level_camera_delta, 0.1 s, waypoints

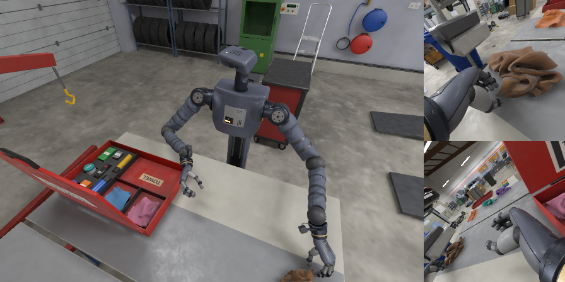R -64 801 539, 71 26 -65, -68 0 -74, 35, tips 15 22 124, 21 72 126, 4 72 126, -12 72 122, -28 74 109. L 436 954 256, -24 93 -28, -46 14 88, 25, tips 15 -27 124, 21 -67 125, 4 -67 125, -13 -68 121, -27 -70 110. Base. Camera 982, 1 67 74, 100 -1 0

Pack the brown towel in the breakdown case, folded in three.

R499500500501500502499t500500500i500500500m500500500r500500500l500499500 L493502495500499500501t500500500i500500500m500500500r500500500l500500500 B500500500
